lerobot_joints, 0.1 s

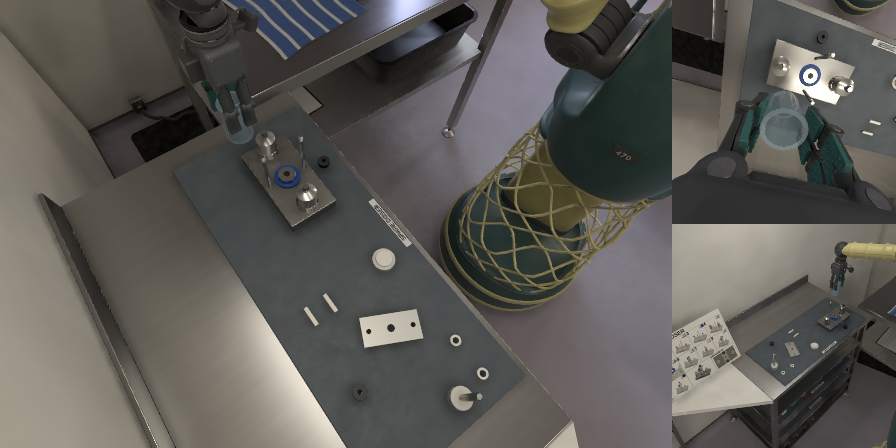R joints 155 28 -8 77 -23 -73 2, 752 -589 236, 1 0 -100, 25 97 0, 48. Torso joints 525. Camera 995 -165 755, -34 -26 -90, -64 76 2
{"j1.pos": 155.1, "j2.pos": 27.8, "j3.pos": -7.5, "j4.pos": 77.4, "j5.pos": -22.6, "j6.pos": -73.0, "j7.pos": 1.7, "grip.pos": 42, "t1.pos": 524.7}

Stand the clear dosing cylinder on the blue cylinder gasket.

{"j1.pos": 158.1, "j2.pos": 26.5, "j3.pos": -7.8, "j4.pos": 82.6, "j5.pos": -22.3, "j6.pos": -71.5, "j7.pos": 3.8, "grip.pos": 36, "t1.pos": 524.2}
